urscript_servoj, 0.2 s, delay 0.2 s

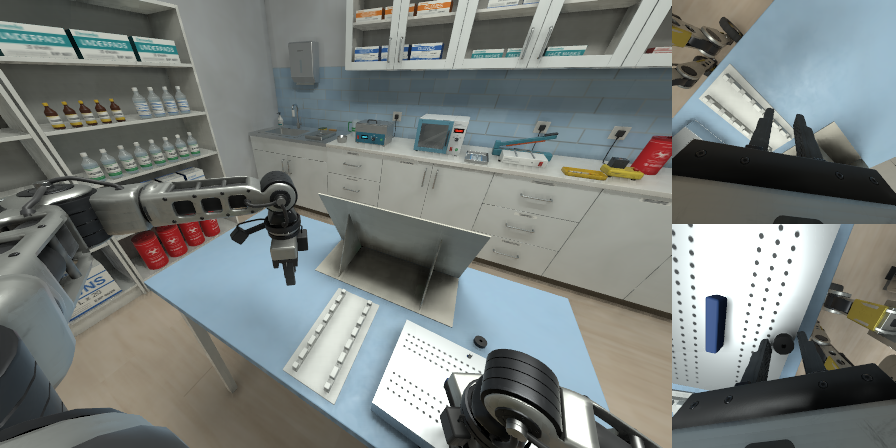R joints 42 31 -70 124 -128 104 146, 295 -85 56, 0 0 -100, -91 -42 0, 37. L joints 79 67 -83 112 -95 88 -11, 400 302 157, 0 0 -100, 82 57 0, 29. Torso joints 486. Base. Camera 119 41 539, 74 38 -55, 46 -89 0
servoj([0.7335, 0.5466, -1.2279, 2.1577, -2.2423, 1.8093, 2.5396]) # right
rq_move(168) # right
servoj([1.3747, 1.1733, -1.4532, 1.9516, -1.6623, 1.5415, -0.1871]) # left
rq_move(188) # left
set_torso([0.486])
set_base([0.000, 0.000, 0.0000])

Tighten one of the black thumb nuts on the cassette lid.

servoj([0.7853, 0.5581, -1.2815, 2.1552, -2.2121, 1.7725, 2.2747]) # right
set_base([0.000, 0.000, -0.0003])
